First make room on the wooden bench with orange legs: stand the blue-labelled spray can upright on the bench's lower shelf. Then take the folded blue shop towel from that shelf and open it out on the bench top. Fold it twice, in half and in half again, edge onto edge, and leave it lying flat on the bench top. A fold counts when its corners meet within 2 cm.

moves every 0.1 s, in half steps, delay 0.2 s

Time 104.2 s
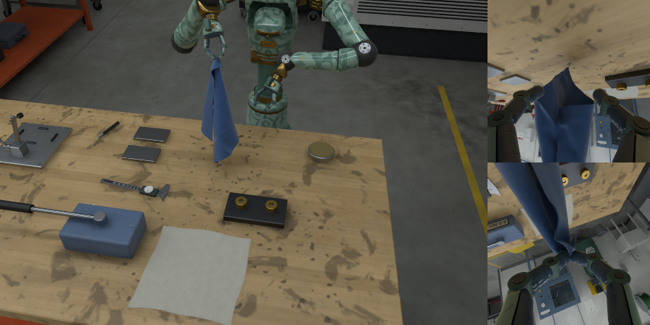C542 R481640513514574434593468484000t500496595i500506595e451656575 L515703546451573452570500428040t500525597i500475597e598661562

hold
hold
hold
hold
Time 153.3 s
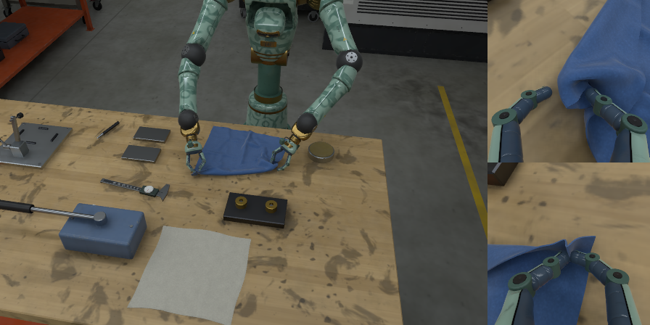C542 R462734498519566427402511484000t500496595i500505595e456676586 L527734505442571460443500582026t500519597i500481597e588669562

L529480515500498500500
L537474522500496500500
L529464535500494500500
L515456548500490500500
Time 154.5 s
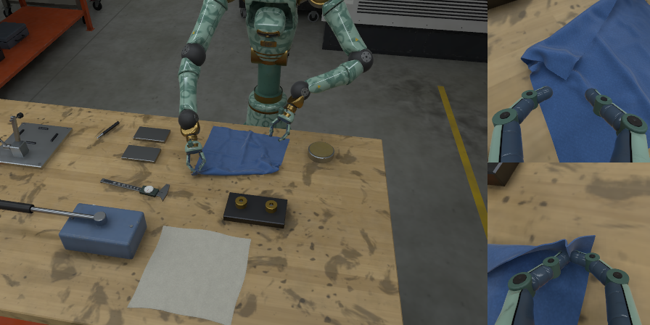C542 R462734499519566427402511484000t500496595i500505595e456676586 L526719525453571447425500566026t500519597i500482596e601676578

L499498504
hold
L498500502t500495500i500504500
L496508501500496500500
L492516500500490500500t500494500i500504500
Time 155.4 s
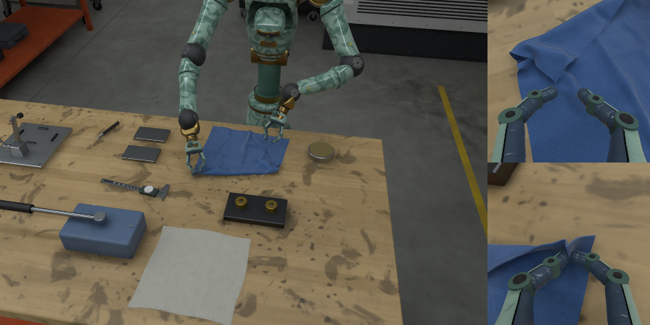C542 R462734499519566427402511485000t500496595i500505595e456675586 L522722526459570442418500558015t500512597i500486596e595681580

L480536493498478500500t500495500i500504500
L482532491500480500500t500494500i500504500
L483524485500486500500i500504500
L486518478i500505500
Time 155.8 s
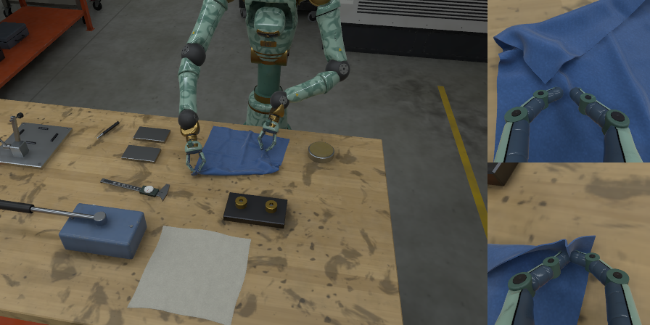C542 R462734499519566427402511485000t500496595i500505595e456675586 L517732523470570435409500542003t500505597i500491597e585688583

L491510471498498500500t500498500i500505500e474494478
L492504467t500495500i500505500e477490474
L496498466t500495499i500506499
L496492466i500507499
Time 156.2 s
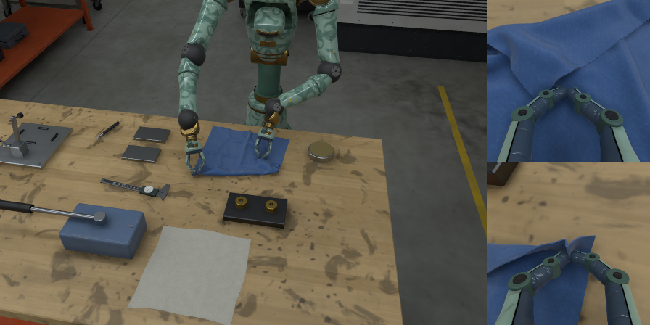C542 R462734499519566427402511485000t500496595i500505595e456675586 L515735519473569433407500538000t500503597i500494597e577689582

L501482463i500508499
L505472460496500501500t500495498i500507497
L506470456t500488494i500516491
L505472452496500503500t500484490i500523485
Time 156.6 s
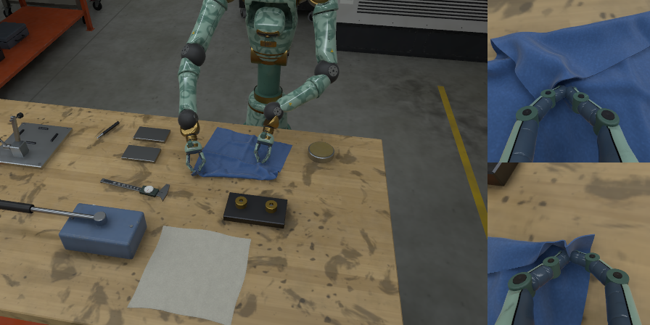C542 R462734499519566427402511484000t500496595i500505595e456676586 L514734510473569433407500538000t500502598i500494599e574686577

L504482446494500503500t500482489i500525484
L501494441
L500508443496500501500
L499518449496500503500t500484490
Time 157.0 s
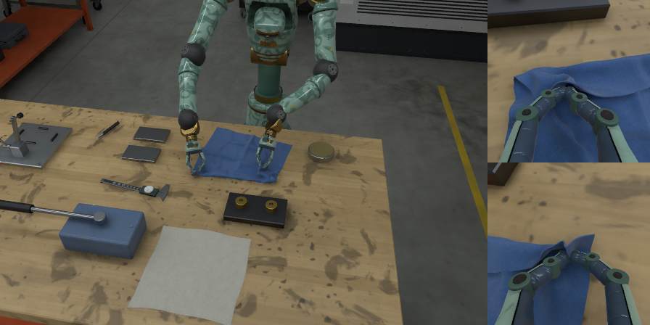C542 R462734499519566427402511484000t500496595i500505595e456676586 L515729498472566431407500537000t500500597i500495598e571683571

L499518464
L500514478498500500500
L502506489
L502500500
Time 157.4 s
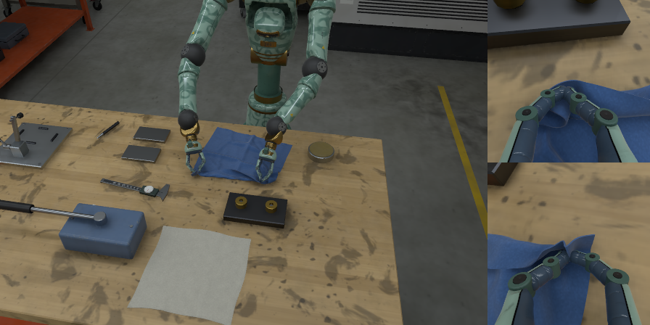C542 R462734498519566427402511484000t500496595i500505595e456676586 L514732488471565429407500538000t500499597i500494599e561678566

hold
hold
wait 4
L505482507
L508466511502502500500e544500494
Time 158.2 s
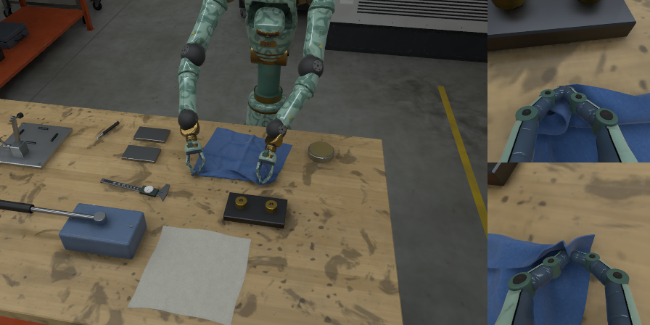C542 R462734498519566427402511485000t500496595i500505595e456676586 L514733486472565429407500538000t500499597i500494599e557676565

L514454520506506499500
L520452533507508497500
L530468562511512494500
L540490586515514491500
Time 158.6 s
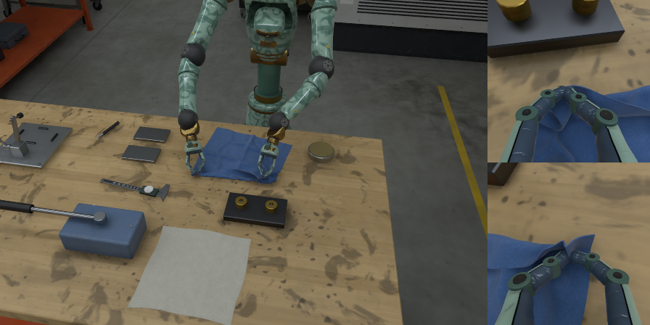C542 R462734498519566427402511484000t500496595i500505595e456675586 L516728488471566431408500539000t500499597i500494599e566676564

L545502597517516491500e586500525
L545508599517518491500
L544512594517516491500
L538516586515514493500t500503499i500504498
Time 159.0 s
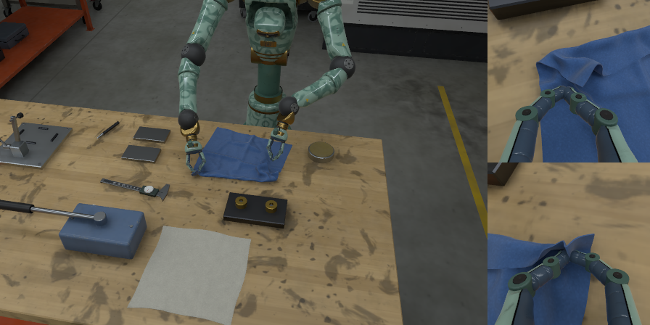C542 R462734499519566427402511484000t500496595i500505595e456676586 L524725507468575443413501550000t500499597i500494599e585678569

L526526573509508496500i500503498
L515536556504504497500t500503499
L507536537t500497497i500508496e503510516
L501530526t500495497i500509496
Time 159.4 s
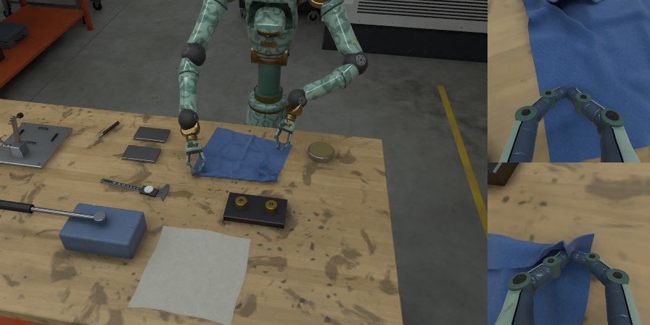C542 R462734499519566427402511484000t500496595i500505595e456675586 L531730524467582452418500557000t500503597i500495598e597678576

L493520526
L485512531t500495498
L481504538t500494498i500509496
L478502545t500486495i500515492
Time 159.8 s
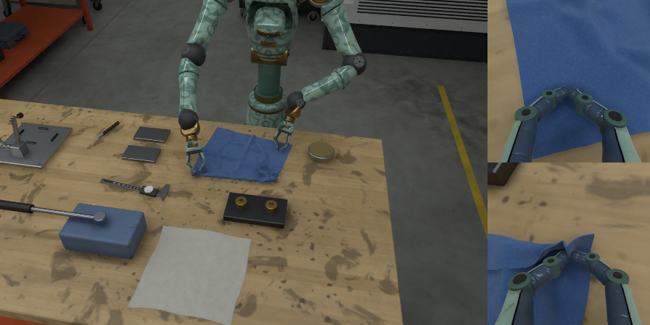C542 R462734498519566427402511485000t500496595i500505595e456675586 L531735530467582453418500557000t500503596i500496597e597680580

L476502547t500482491i500522486
L476502547t500481491i500523486
L479496542
L484488532t500484491
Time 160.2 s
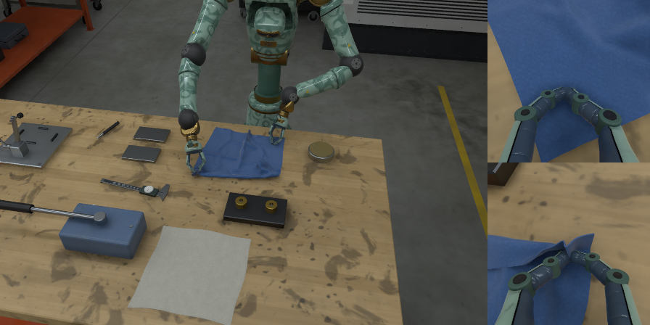C542 R462734499519566427402511485000t500496595i500505595e456675586 L526736539467582452418500557000t500500596i500495598e596683584

L491474508498498502500i500526484e500496492
L499460484
L508454456494498503500
L514454434491496506500t500501500i500506498
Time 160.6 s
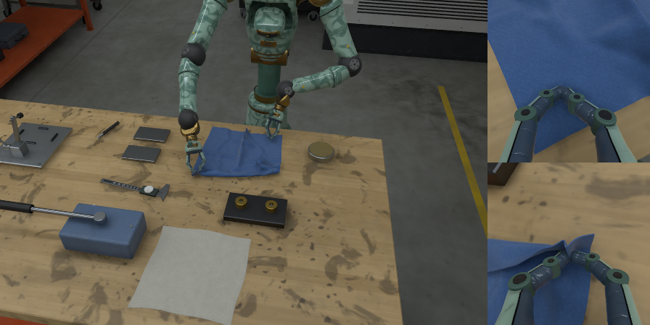C542 R462734499519566427402511485000t500496595i500505595e456675586 L523733544467581452418500557000t500498596i500493599e595685586

L517454426489494506500t500505500i500505498
L515456426491494506500i500505498
L511464441493496505500
L508472458495498505500t500496498i500509496e502482477
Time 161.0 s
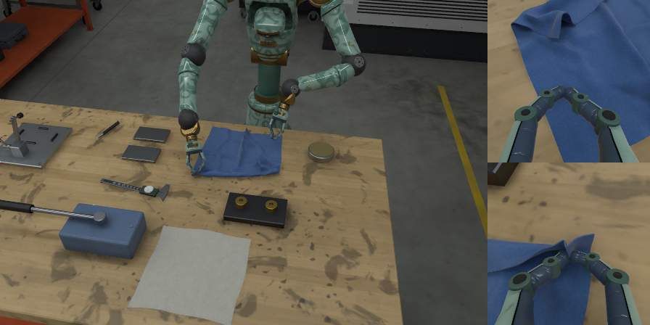C542 R462734498519566427402511484000t500496595i500505595e456675586 L526723531466577447416500554000t500501597i500493599e597681581

L506484479t500490495i500516491
L501494494498500500500
Lt500496498i500508496
Lt500496498i500508496
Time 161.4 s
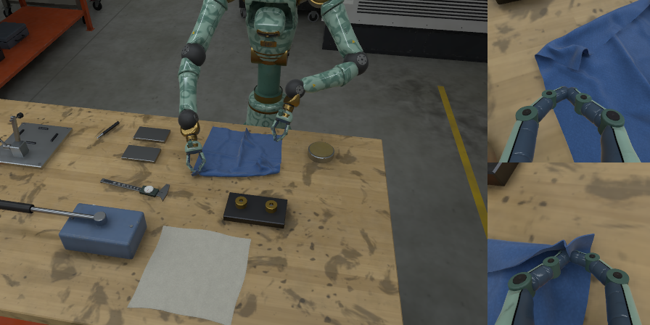C542 R462734498519566427402511484000t500496595i500505595e456676586 L528717521465574443415500553000t500502596i500496598e597677576

hold
Lt500496498
L500500502i500508496
hold
Lt500497497
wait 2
Li500507496
L498502502i500507497e493510505
R501494504e488504502 L498508502i500506497e486534521
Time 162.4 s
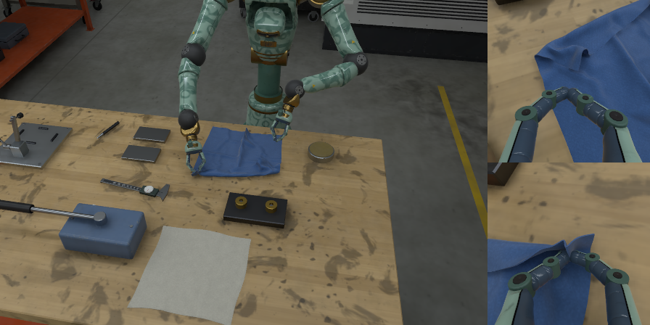C542 R462734498519566427402511484000t500496595i500505595e456676586 L527718521465574443415500553000t500503595i500496597e597678576

R501494504e481512506 L500516502e478554535
Re477520508 L500524502e474564537
Re477526508 L500530502t500497499e470568536
Re477528508 L500532502e468568534
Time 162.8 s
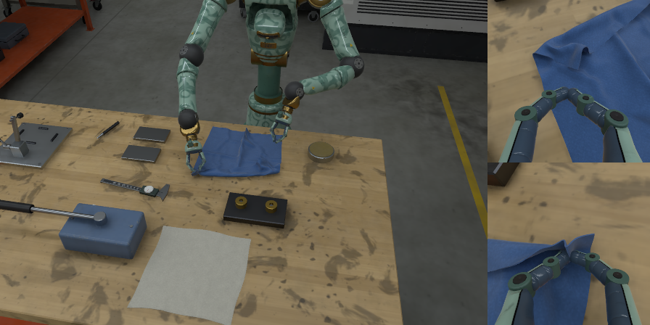C542 R462733499519566427402511484000t500496595i500505595e454677587 L527720521465574443415500553000t500503595i500496597e595684581

Re479528508 L500534502e467564533
Re483528507 L500530502t500497498e467558529
R501498504e489524504 L502524502e464550527
Re492516501 L502518502e464540527
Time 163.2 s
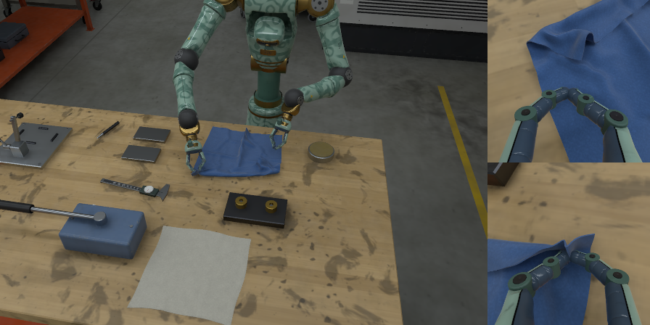C542 R462733499519566427402511484000t500496595i500505595e448683589 L527727521465574443415500553000t500504595i500496597e588698589

L500510502e464528525
Li500505497e472514515
hold
hold
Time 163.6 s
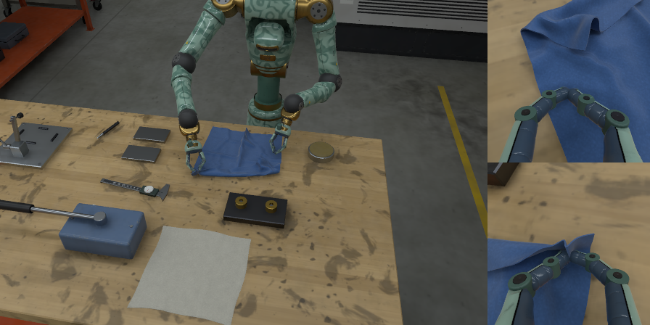C542 R462733499519566427402511484000t500496595i500505595e446687590 L527732521465574443415500553000t500504595i500496597e581707595

R502500502
hold
L498498500500498500500t500500499i500503499
L496496499498494500500t500509501i500493501
